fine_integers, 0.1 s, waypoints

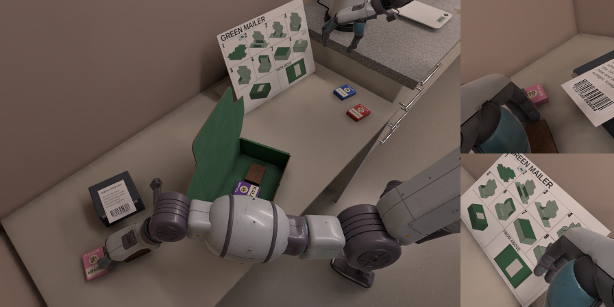R 529 -220 977, 7 1 -100, 98 20 7, 67, tips 21 14 153, 30 102 155, 5 102 155. L 655 753 822, 19 -8 -98, -45 -89 -2, 84, tips 21 -7 153, 29 -106 154, 6 -117 154. Base. Camera 284 819 1628, 34 -48 -81, -81 -59 0
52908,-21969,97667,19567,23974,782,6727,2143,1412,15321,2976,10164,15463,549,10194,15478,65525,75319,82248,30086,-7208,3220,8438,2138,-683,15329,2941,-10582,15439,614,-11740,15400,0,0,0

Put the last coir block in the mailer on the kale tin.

52979,-21906,97668,19586,23996,663,6722,2057,1428,15318,2978,10162,15465,551,10202,15477,65482,75194,81965,29931,-7143,3165,6508,2138,-1086,15329,2941,-10033,15439,570,-11330,15407,-31,-24,4
